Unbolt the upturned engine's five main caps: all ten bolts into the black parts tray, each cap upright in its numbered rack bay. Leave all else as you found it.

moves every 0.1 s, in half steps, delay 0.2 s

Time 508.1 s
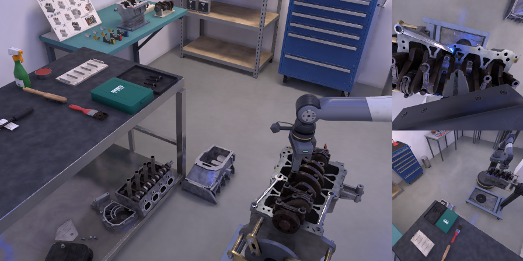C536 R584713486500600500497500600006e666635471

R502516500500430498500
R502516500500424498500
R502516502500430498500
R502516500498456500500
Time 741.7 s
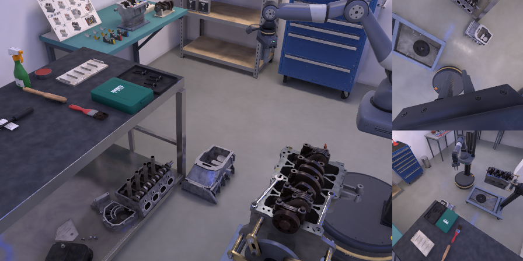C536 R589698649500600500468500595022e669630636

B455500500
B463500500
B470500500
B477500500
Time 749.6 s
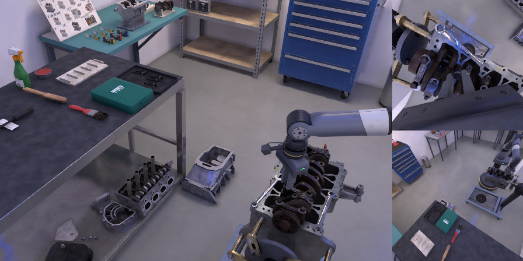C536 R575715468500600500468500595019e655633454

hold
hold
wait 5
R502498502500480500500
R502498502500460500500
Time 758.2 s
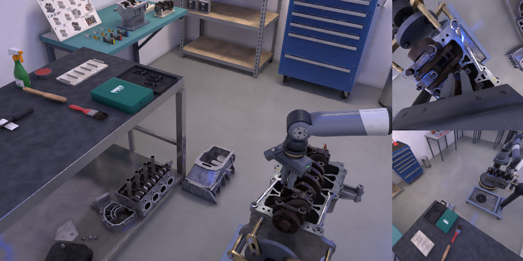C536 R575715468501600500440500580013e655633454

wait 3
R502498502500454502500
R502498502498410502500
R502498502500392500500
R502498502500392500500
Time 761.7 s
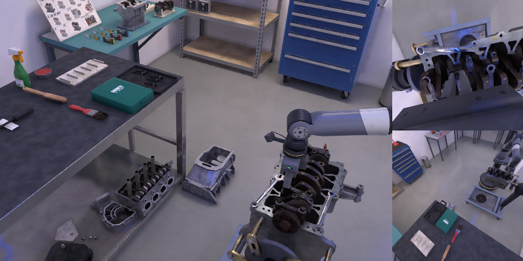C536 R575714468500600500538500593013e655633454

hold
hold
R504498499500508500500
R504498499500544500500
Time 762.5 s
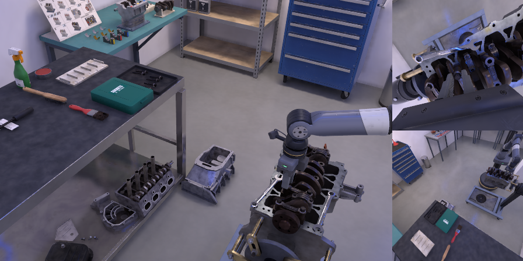C536 R575714468500600500579500561022e655633455

R502498500500608500500
R504498501500606500500
R504498501500608500500
R502498500500608500500
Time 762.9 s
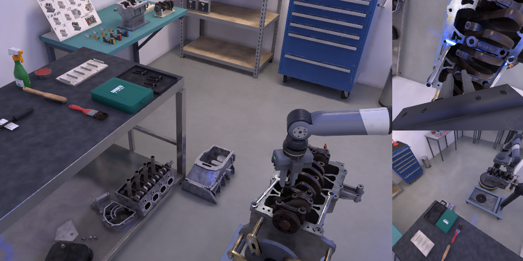C536 R575714468500600500600500495022e655633455

R502498500500610500500
R502498500500608500500
R504498501500608500500
R504498501500606500500
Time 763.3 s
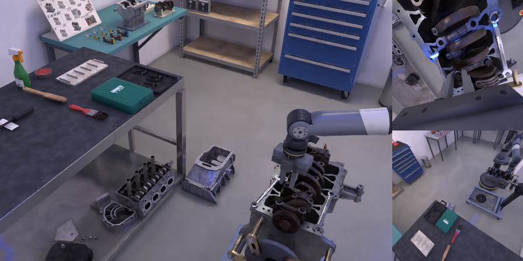C536 R575714468500600500557500418022e655633454

R504498501500608500500
R502496500500608500500
R502496500500608500500
R502498500500608500500
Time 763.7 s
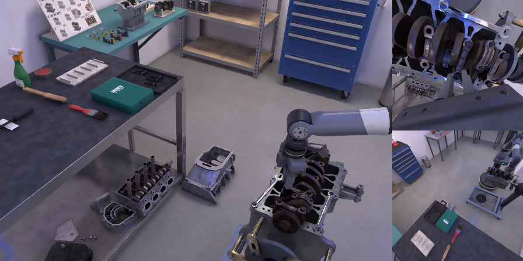C536 R575714468500600500481500402022e655633454

R504498501500608500500
R504498501500608500500
R502498502500608500500
R502498502500606500500
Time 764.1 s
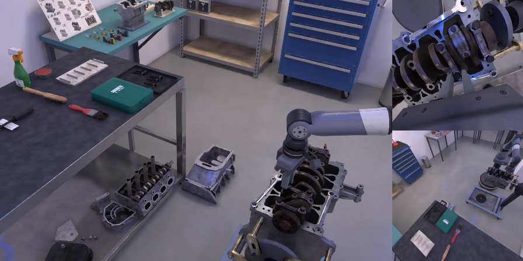C536 R575714468501600500422500438022e655633454

R502498500502608500500
R504498501502606500500
R504500501500608502500
R502500500500608502500
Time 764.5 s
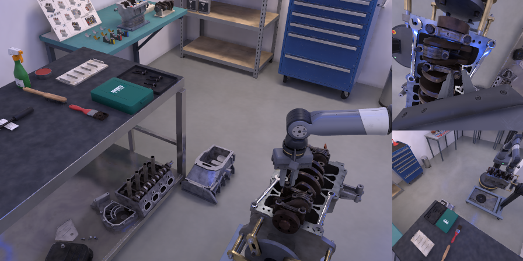C536 R575714468501600500403501523022e655633454

R502498500500600500500
R502496500500562500500
R502498500500522500500
hold
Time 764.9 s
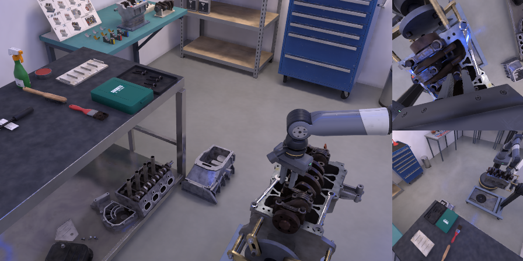C536 R575714468501600500436500577022e655633455

R502498500500500500478
hold
R504498501
hold
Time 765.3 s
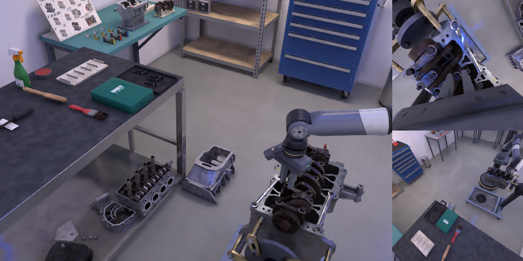C536 R575714468501600500439501580014e655633455

hold
hold
R502498502502456502500
R502498502500410502500
R502498502500392500500
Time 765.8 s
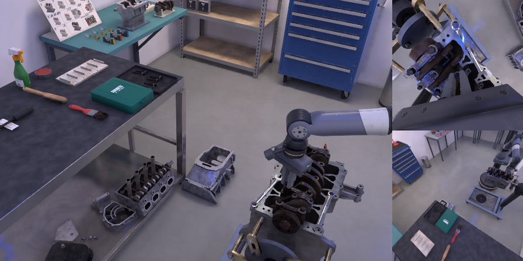C536 R575714468501600500437501577013e655633454

R501498504500392500500
R501498504500392500500
R501498504500392500500
R501498504500392502500
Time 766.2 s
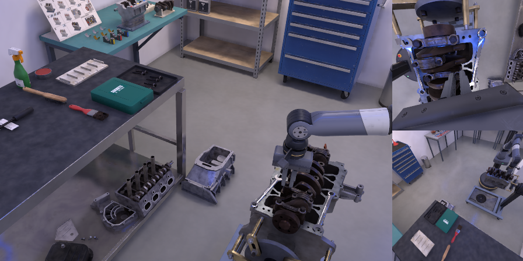C536 R575714468501600500400501499013e655633454

R501498504500392502500
R501498504500392500500
R500498502500392500500
R500498502500392500500
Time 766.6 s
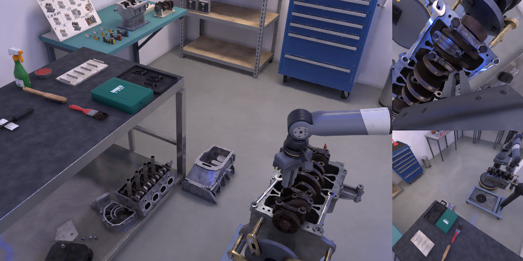C536 R575714468500600500424500435013e655633454

R500498502500392500500
R500498502500390500500
R498498502500390502500
R498498502500392502500
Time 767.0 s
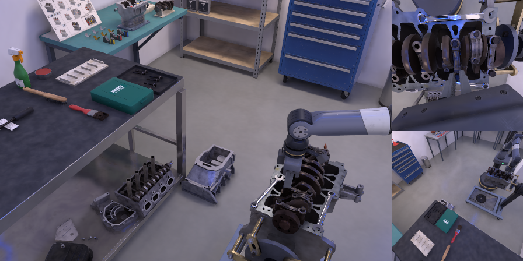C536 R575714468501600500505500400013e655633454

R498498500500394500500
R498498500500392500500
R500498500498392502500
R500498500498390502500
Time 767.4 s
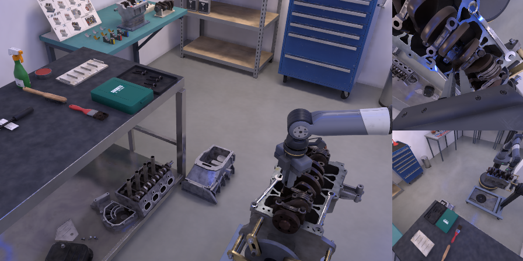C536 R575714468501600501575500434013e655633454

R500498500500392500500
R500498500500392500500
R500498500498392500500
R502498500500392500500
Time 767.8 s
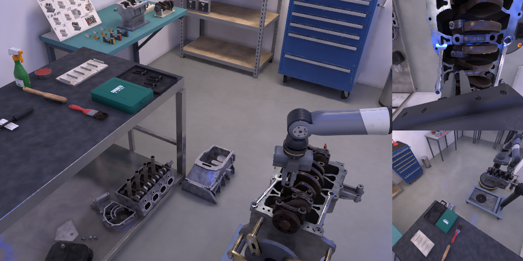C536 R575714468501600501600499499013e655633454

R502500500500392500500
R502500500498392500500
R502500500498400500500
R502500500500438500500
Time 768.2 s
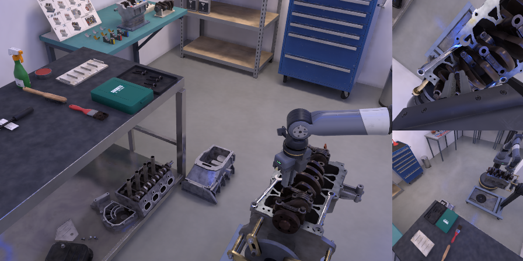C536 R575714468501600500562499578013e655633455

R502500500500476500500
hold
hold
R502500500500500500515
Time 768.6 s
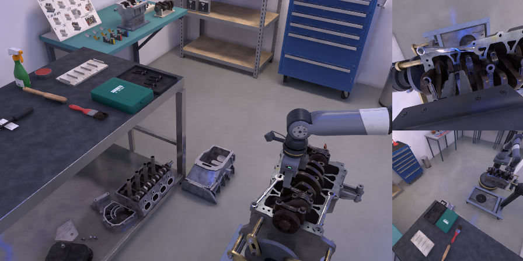C536 R575714468501600500538500592013e655633454

R502500500500500500509
hold
hold
R504496501500508502500
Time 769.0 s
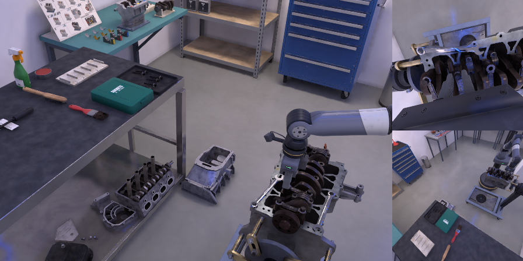C536 R575714468501600500538499592022e655633454

R504498501500546502500
R504498501500584500500
R502498500500602500500
R502496500500608500500
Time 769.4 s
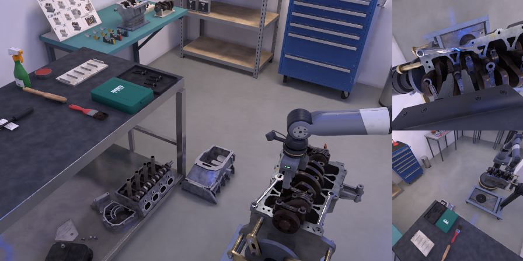C536 R575714468500600500558500581022e655633455

R502496500500610500500
R502498502500608500500
R504498503500606500500
R504498501500608500500
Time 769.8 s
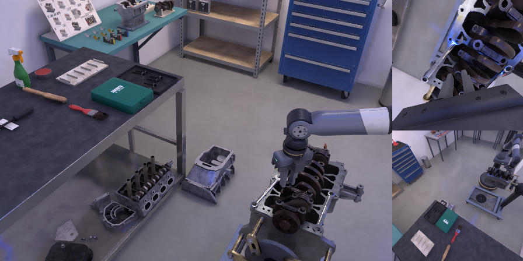C536 R575714468500600500599500515022e655633455

R504498499502608500500
R502498500502606500500
R502496500500606500500
R504498501500606500500
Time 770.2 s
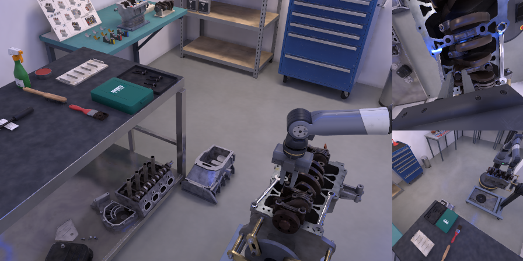C536 R575714468500600500579500439022e655633454

R504498501500606500500
R502498500500610502500
R502498500500610502500
R504498501500608500500
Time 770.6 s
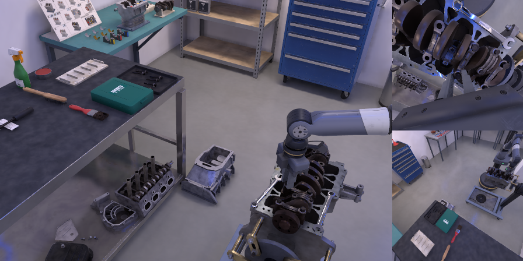C536 R575714468500600500501500400022e655633454

R502498500500606500500
R502500500500608500500
R502498500500608500500
R504498501500606500500
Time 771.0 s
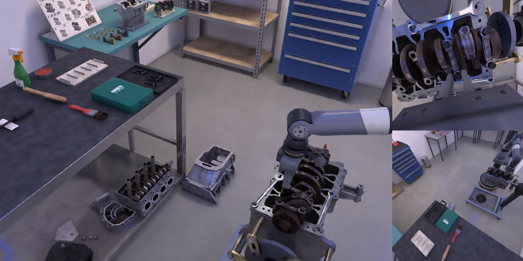C536 R575714468500600500435500424022e655633454

R504498501500608500500
R502498502500608500500
R502496502502606502500
R502498500502608500500
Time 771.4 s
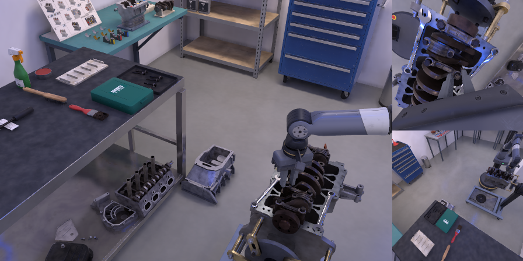C536 R575714468501600500400501493022e655633455

R502498498500608500500
R502500500500600502500
R504498501500562502500
R504498501500522500500
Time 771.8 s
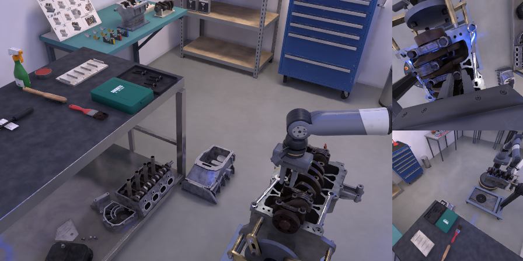C536 R574714468500600500432500573022e655633454

R502498500500504500500
R502498500500500500478
hold
hold
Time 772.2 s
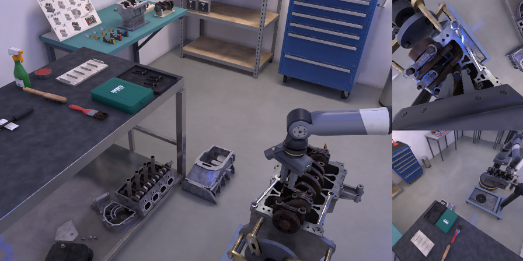C536 R575714468500600500439500580016e655633454

hold
hold
hold
R502498502500456500500
R502498502500410500500
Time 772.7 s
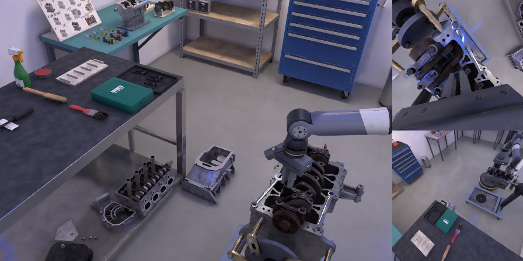C536 R575714468501600500439500579013e655633454

R502498502500392502500
R502498502500392502500
R502498502500392500500
R502498502500390500500
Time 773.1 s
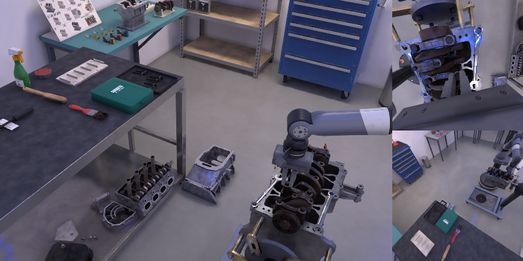C536 R575714468500600500402500520013e655633454

R501498504500392500500
R501498504500390500500
R501498504500392500500
R499498504500390500500
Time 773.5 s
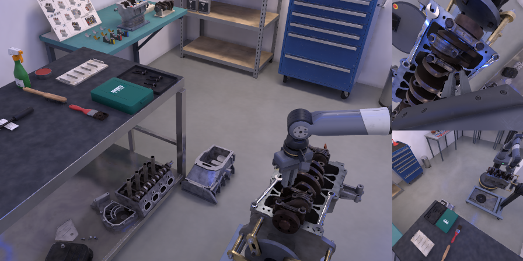C536 R575714468500600500424500435013e655633454

R499498504500390500500
R500498502500392500500
R499498504500392500500
R499498504500390500500
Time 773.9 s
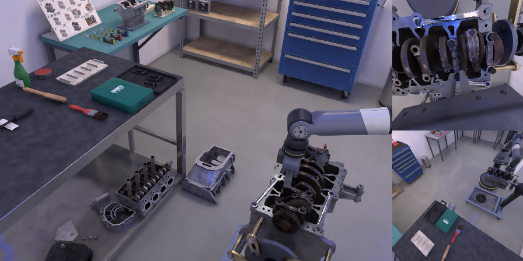C536 R575714468501600500484500401013e655633454

R499498504500390500500
R500498502500392502500
R500498502500390502500
R502498502500392500500
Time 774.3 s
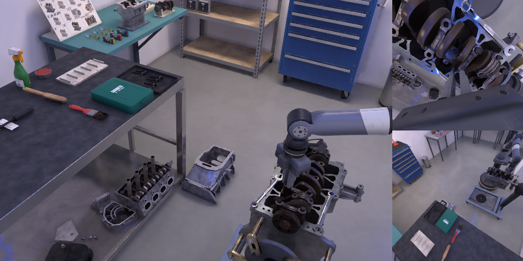C536 R575714468501600500561500420013e655633454

R502498502500390500500
R502498502500390500500
R500498502498390500500
R500498502498392500500
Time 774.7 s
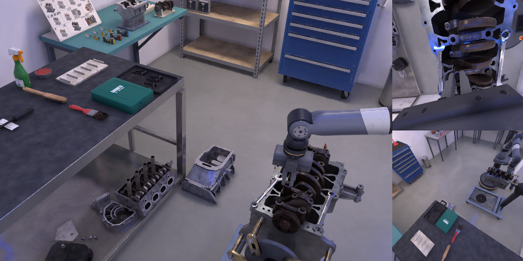C536 R575714468500600501599500489013e655633454

R502496500500394500500
R502496500500392502500
R502496500500394502500
R502496502500400500500
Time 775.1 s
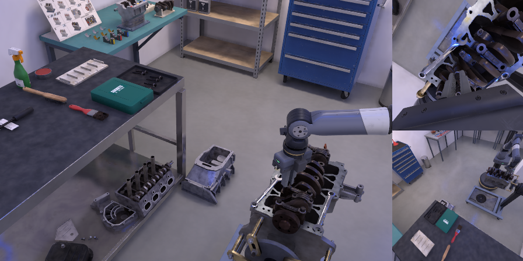C536 R575714468500600500577500564013e655633455

R502496502500436500500
R502498502500478500500
hold
hold
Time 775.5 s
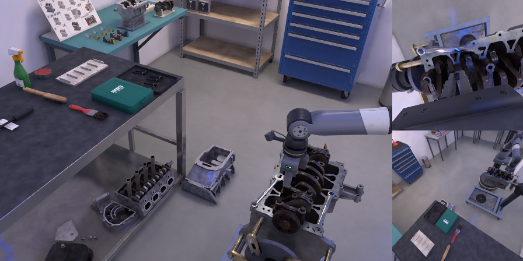C536 R575714468501600500538500592013e655633455

R502498502500500502515
R502498502500500502509
R504498501500502500500
hold
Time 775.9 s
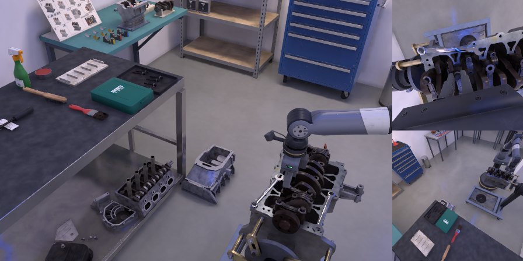C536 R575714469500600500538500593022e655633455

R502498500500508500500
R502498500500544500500
R502498500500584500500
R504498501500604500500
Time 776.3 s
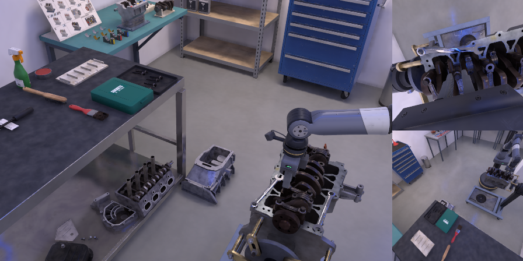C536 R575714469500600500558500581022e655633455

R504498501500608500500
R504498501500608500500
R502498498500608500500
R502498498500608500500
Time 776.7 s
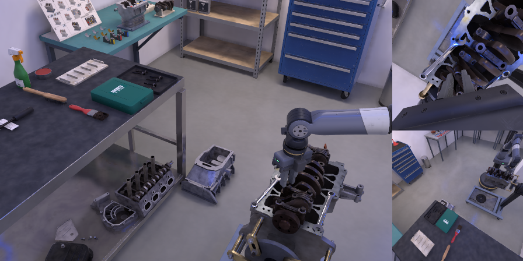C536 R575714468500600500599500515022e655633455

R502498500500608500500
R504498501502608500500
R504498501502606500500
R502496500500606500500
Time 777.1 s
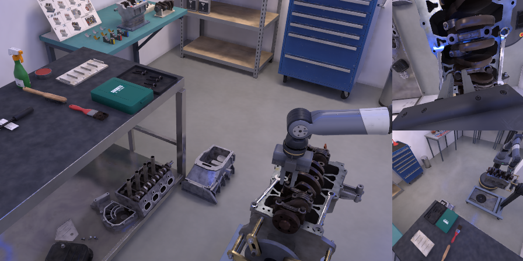C536 R575714468500600501579500439022e655633454

R502498500500608500500
R504498501500610500500
R504498501500608502500
R504498503500606502500
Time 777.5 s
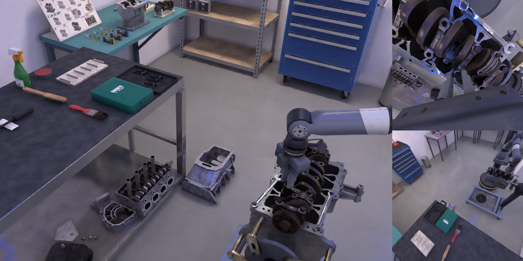C536 R575714468501600500520500402022e655633454

R502498500500606500500
R502498500500608500500
R502498500500608500500
R504498501500606500500
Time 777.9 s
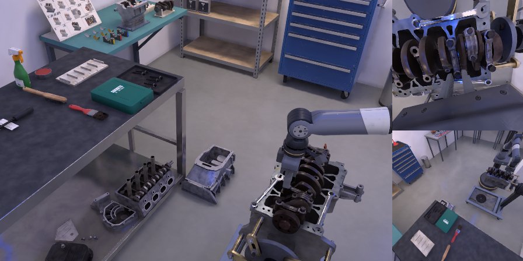C536 R575714468500600500444500417022e655633454

R504498501500608500500
R502498500500608500500
R502498500500610502500
R502500500500608502500
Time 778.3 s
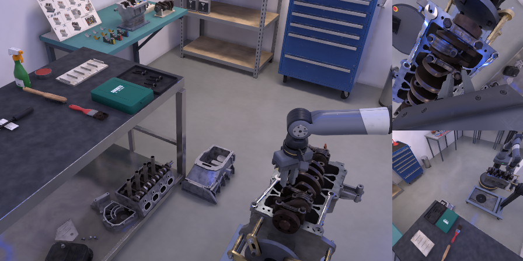C536 R575713468501600500401501483022e655633455

R504498501500606500500
R502498500500608500500
R502498500502602500500
R502498500500562500500
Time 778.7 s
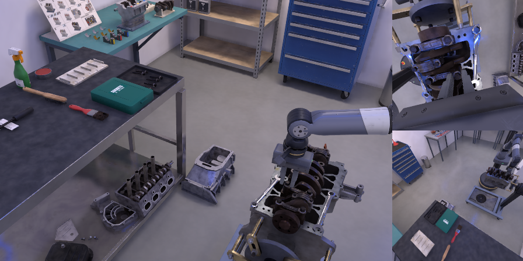C536 R575714468500600500420500559022e655633455

R502498500500522500500
hold
R504498501500500500478
hold
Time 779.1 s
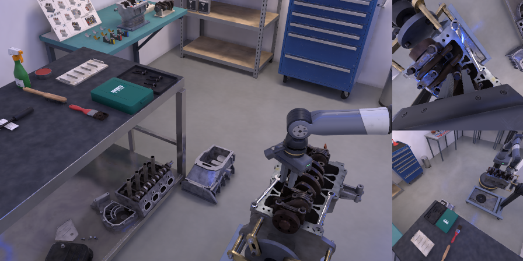C536 R575714468500600500439500579022e655633454

hold
hold
hold
hold
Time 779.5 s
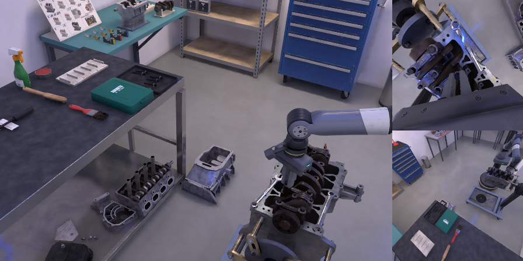C536 R575714468501600500439500579013e655633454

R502498502500456502500
R502498502500410502500
R502498502500392500500
R502498502500392500500
R502498502500392500500
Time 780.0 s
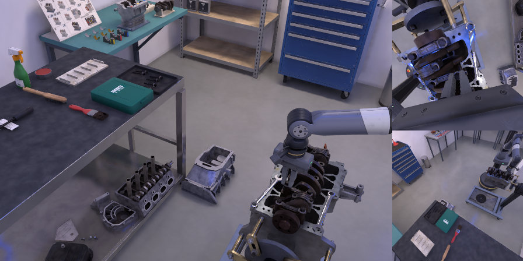C536 R575714468501600500408501539013e655633454

R500498502500392500500
R500498502500392500500
R500498502500392500500
R500498502500390500500
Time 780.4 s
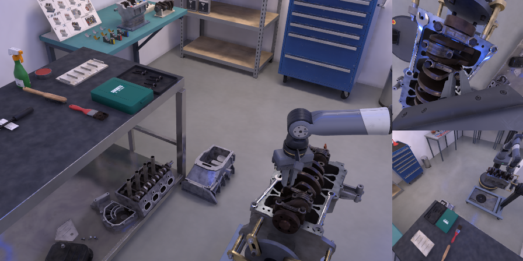C536 R575714468501600500408501461013e655633454

R500498502500392500500
R500498502500390500500
R500498502498390500500
R500498502498390500500
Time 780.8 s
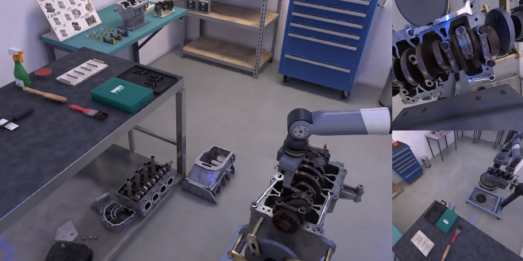C536 R575714468501600500465501406013e655633454

R500498502500390502500
R500498502500390502500
R500498502500390502500
R500498502500392502500
